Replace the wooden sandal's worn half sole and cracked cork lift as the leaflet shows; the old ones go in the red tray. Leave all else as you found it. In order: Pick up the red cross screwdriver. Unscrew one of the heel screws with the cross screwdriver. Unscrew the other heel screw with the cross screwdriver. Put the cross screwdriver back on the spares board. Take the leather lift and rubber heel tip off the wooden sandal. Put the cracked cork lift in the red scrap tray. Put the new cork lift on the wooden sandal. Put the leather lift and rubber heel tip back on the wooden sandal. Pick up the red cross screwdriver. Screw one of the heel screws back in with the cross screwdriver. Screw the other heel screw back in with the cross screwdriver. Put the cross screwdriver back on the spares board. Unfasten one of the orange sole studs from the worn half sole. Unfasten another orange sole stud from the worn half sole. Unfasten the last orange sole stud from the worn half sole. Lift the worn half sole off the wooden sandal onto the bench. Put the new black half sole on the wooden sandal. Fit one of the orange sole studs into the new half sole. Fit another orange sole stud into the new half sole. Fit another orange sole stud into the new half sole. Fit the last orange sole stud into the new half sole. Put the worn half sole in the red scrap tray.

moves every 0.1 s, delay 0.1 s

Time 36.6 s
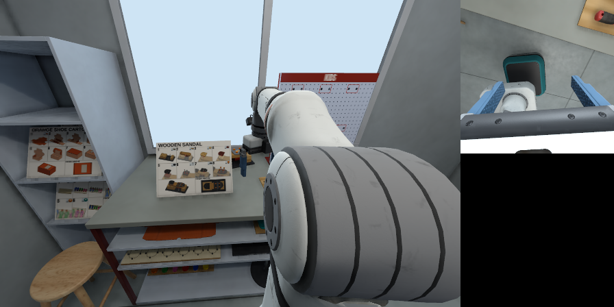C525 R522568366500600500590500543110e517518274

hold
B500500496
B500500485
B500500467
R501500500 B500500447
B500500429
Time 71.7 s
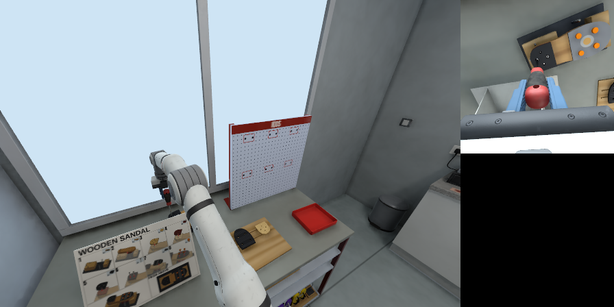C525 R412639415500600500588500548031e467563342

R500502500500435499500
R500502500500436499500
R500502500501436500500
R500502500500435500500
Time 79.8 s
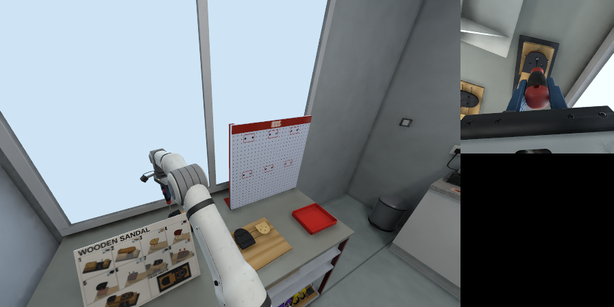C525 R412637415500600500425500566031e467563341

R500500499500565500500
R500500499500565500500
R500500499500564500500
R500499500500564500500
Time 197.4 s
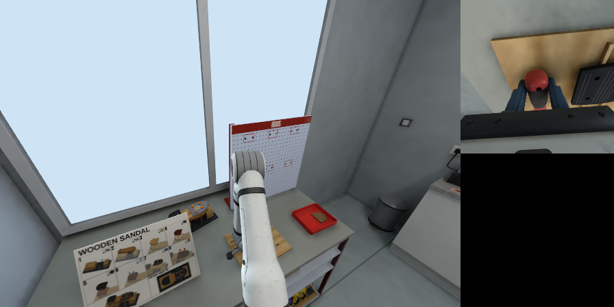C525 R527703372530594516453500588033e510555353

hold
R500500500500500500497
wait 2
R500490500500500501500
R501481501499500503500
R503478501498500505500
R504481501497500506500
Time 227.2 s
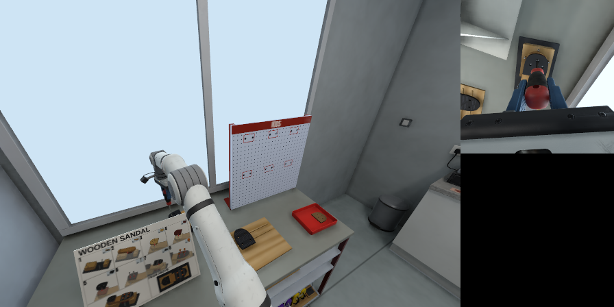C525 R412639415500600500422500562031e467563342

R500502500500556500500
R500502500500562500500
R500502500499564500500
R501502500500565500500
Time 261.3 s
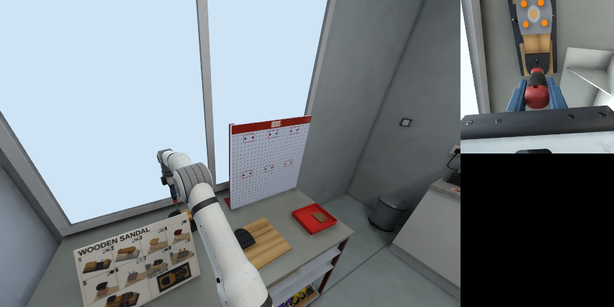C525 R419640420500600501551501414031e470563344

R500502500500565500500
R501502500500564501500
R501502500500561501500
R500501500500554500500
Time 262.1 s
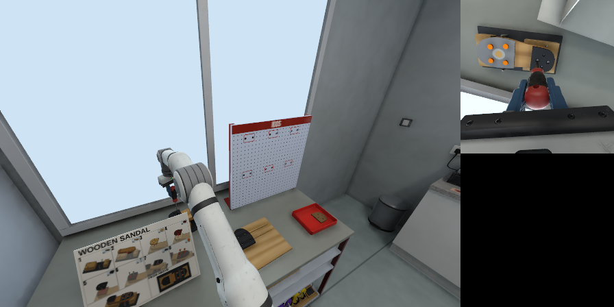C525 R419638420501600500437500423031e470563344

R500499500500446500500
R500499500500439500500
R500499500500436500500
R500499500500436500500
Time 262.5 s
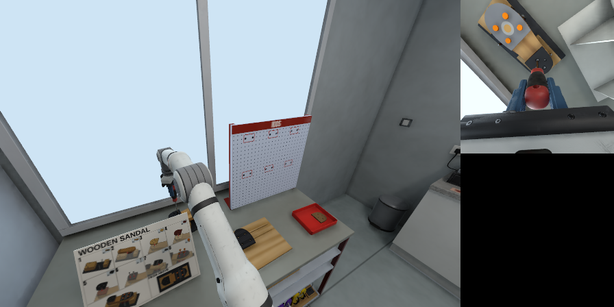C525 R419638420501600500507500400031e470563344

R500499500500436500500
R501499500500436500500
R500499499501435500500
R500500499501435500500
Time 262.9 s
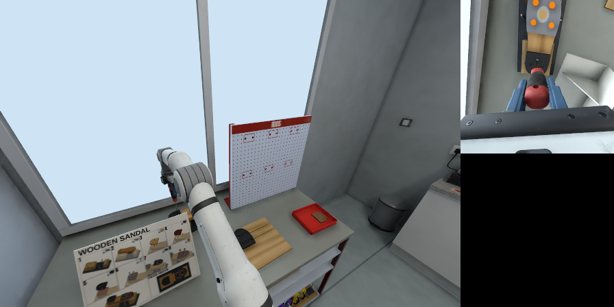C525 R419638420500600501582500443031e470562344

R500500499500436499500
R500500500500436499500
R500500500500436500500
R500499500500435500500
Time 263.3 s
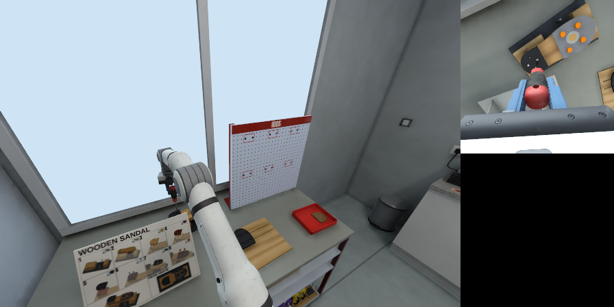C525 R419638420500600501596500529031e470562343

R501499500500435500500
R500499500501436499500
R500499499501436500500
R500499499500435500500
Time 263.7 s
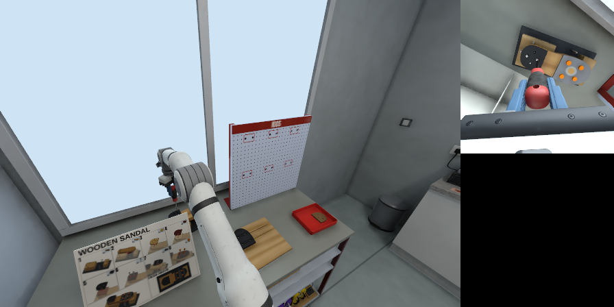C525 R419638420499600500537500593031e470562343

R501500499500435500500
R500500500500437499500
R500499500501441500500
R500499500501449500500
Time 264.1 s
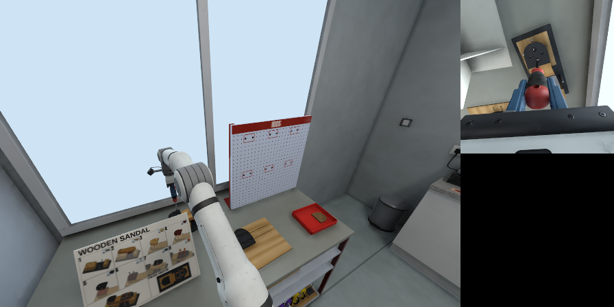C525 R419638419500600499451500587031e470563344

R501502500500468500500
R500505500500487500500
R499506499
R500505499500500500500
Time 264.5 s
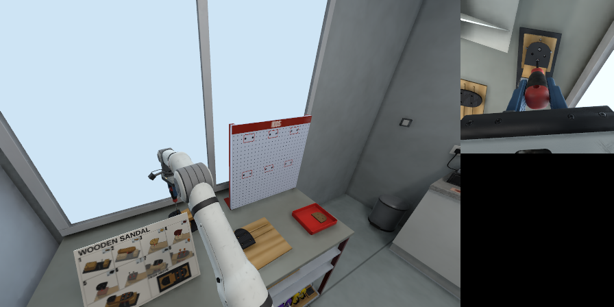C525 R419639420500600500422500563031e470563344

hold
R500502500
hold
hold
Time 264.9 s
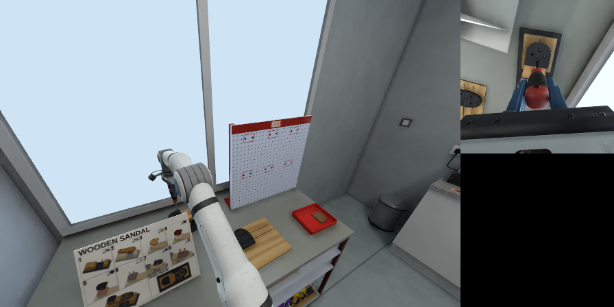C525 R419640420500600500422500563031e470563344

hold
R500502500500521500500
R500502500500542500500
R500502500500557500500
R500502500500562500500
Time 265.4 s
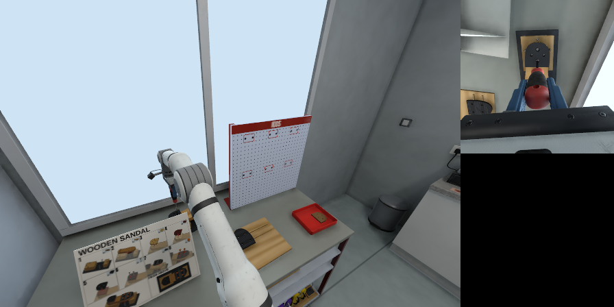C525 R419640420500600500441500581031e470563344

R500502500500565500500
R501502500500566500500
R501502500500566501500
R501502500499565501500
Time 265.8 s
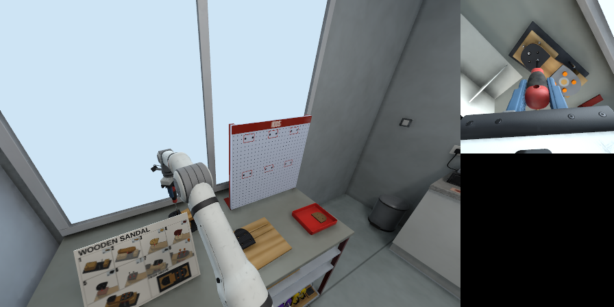C525 R419640420499600501524500597031e470563344

R500502501499565500500
R500502500499565500500
R500502500500566500500
R501502500500566501500
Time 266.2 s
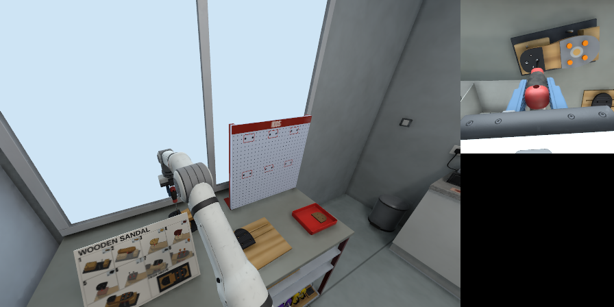C525 R419640420500600501591500542031e470563344

R500502500499565501500
R500502500499565500500
R500502500500565500500
R500502499500566500500
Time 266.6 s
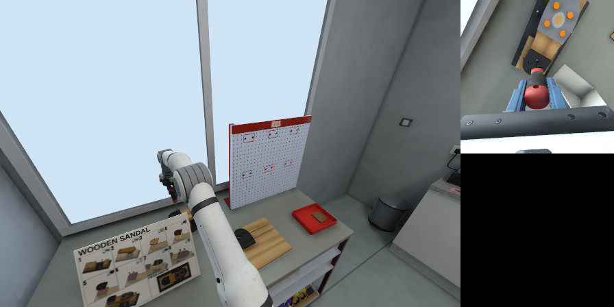C525 R419640420500600501589500455031e470563344

R501502500500566501500
R500502500500565501500
R500502500500565501500
R500502500500565500500
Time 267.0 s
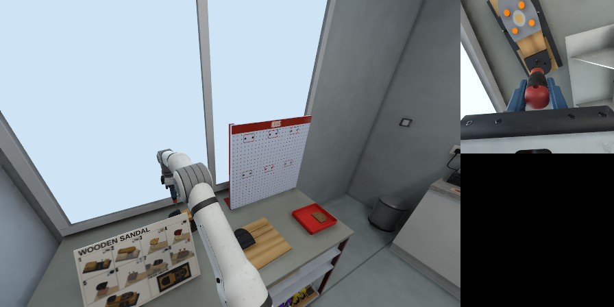C525 R419640420501600501520501402031e470563344

R500502500500561501500
R500501500500554501500
R500497500500532500500
R500493500500507500500
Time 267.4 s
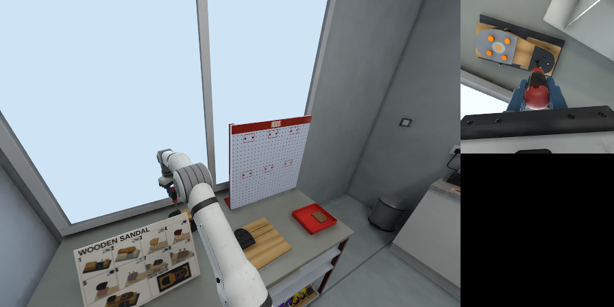C525 R419640420501600500441501419031e470563344

R500493500500480500500
R501496500500460500500
R500499500500446500500
R500499500500439500500
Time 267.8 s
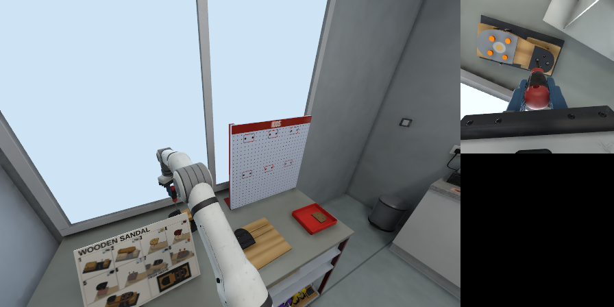C525 R419638420501600500456501410031e470563344

R500499500500436500500
R500499500500436500500
R500500500500436500500
R500499500500436500500
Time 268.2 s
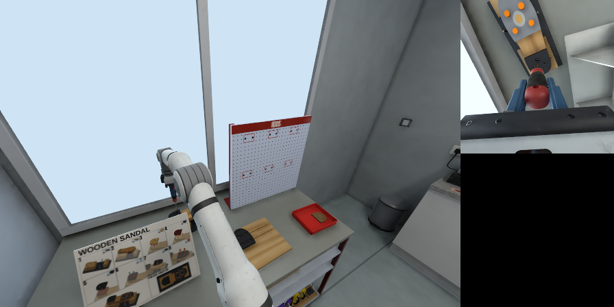C525 R419638420500600501540500408031e470563344

R501499499500436500500
R500499499500436500500
R500500500501435500500
R500499500501435500500
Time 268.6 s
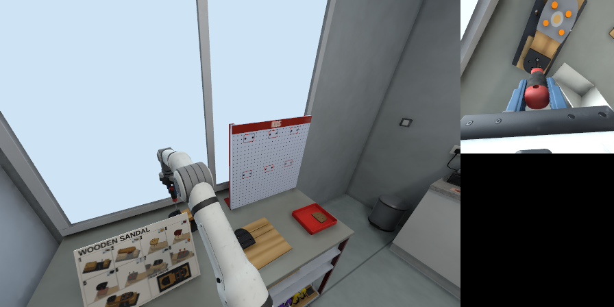C525 R419638420500600500596501473031e470562343

R500499500501436499500
R500499500500436499500
R500500499500435499500
R500500499500435500500
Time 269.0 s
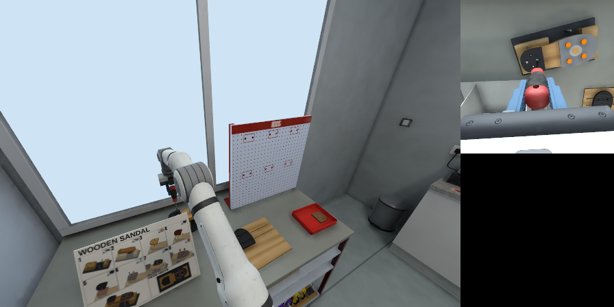C525 R419638420499600501581500559031e470562343

R500499499500436500500
R500499500500436500500
R501500500501436500500
R501500500501436500500
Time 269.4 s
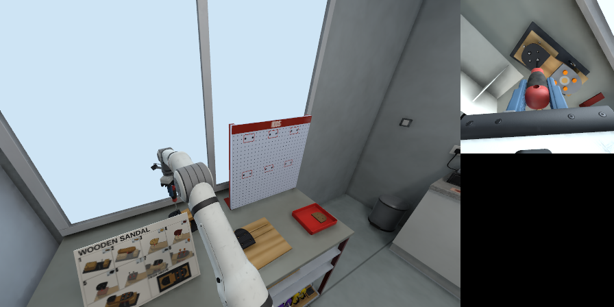C525 R419638420499600500504501600031e470563344

R501499499501440500500
R500500500500449499500
R500502500500468500500
R500505500500487500500
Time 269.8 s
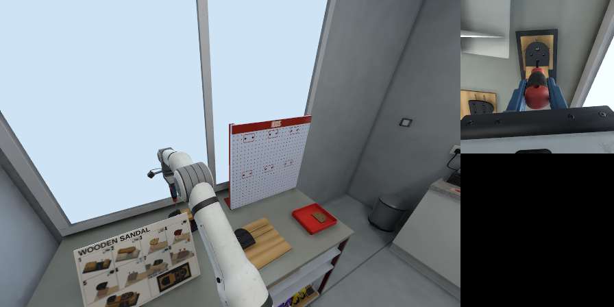C525 R419638420500600500430500571031e470563344

R500505500
R500505500500504500500
R500503500500521500500
R500502500500541500500
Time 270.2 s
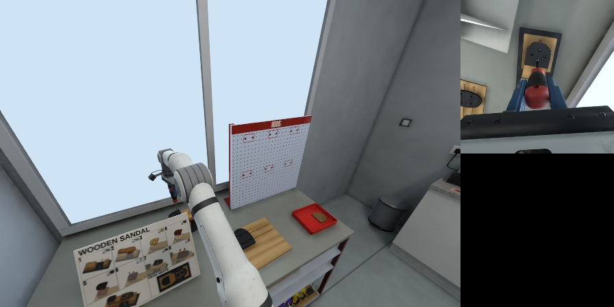C525 R419640420500600499423500564031e470563344

R500502500500553500500
R500502500500556500500
R500502500500556500500
R500502500500556500500
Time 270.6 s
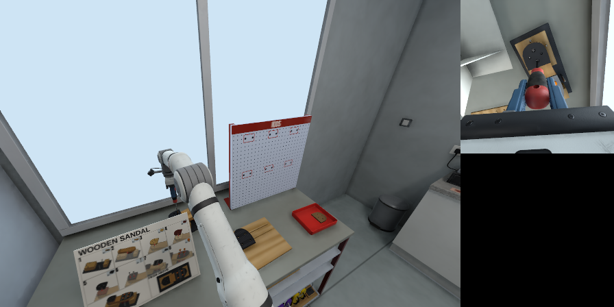C525 R419640420499600500476500597031e470563344

R500502500500556500500
R500502500500556500500
R501502500500556500500
R501502500499556501500
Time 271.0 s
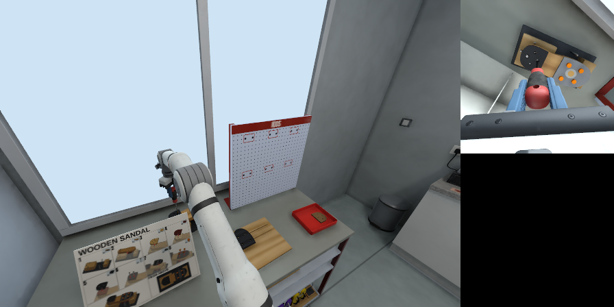C525 R419640420499600501551500586031e470563344

R501502500499556501500
R500502500499556500500
R499502500500551500500
R500502500500546500500
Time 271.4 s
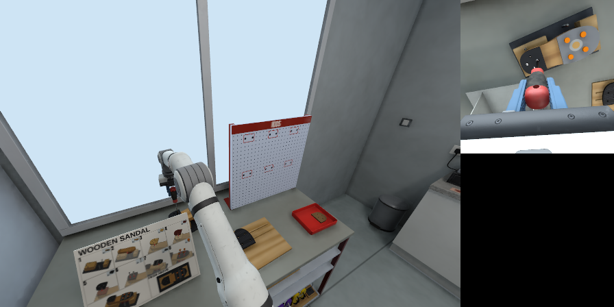C525 R419640420499600501596500527031e470562344

R501502500500543500500
R500502500500542501500
R500502500500542500500
R500502500500541500500
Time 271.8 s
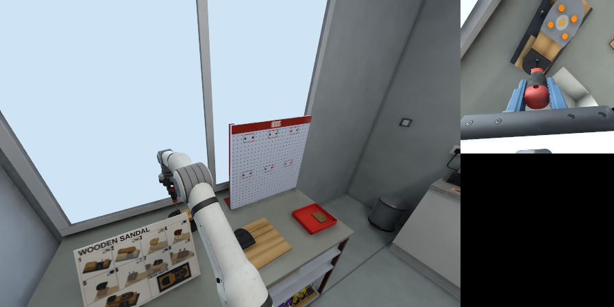C525 R419640420500600501595500468031e470562344

R500502500499532500500
R500500500500490500500
hold
hold
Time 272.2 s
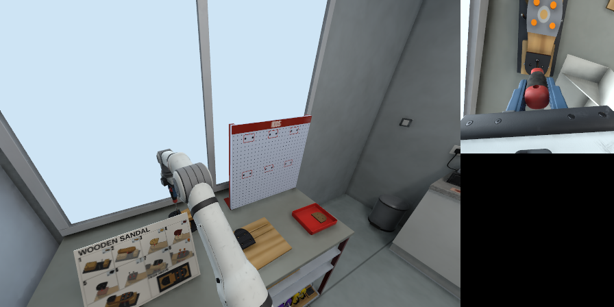C525 R419640420500600501581500441031e470563344

hold
hold
R500500500500502500500
R500498500500504500500
R500494500
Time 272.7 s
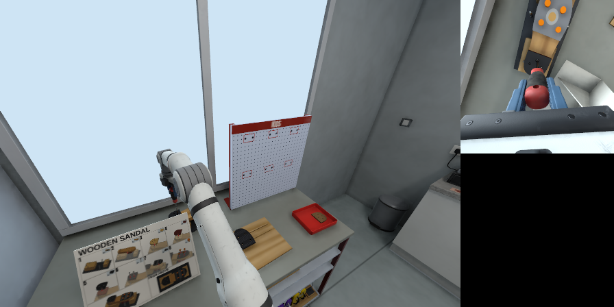C525 R419640420500600501586500450031e470563344

R500489500500502500500
R501490499
R501495499500500500500
hold
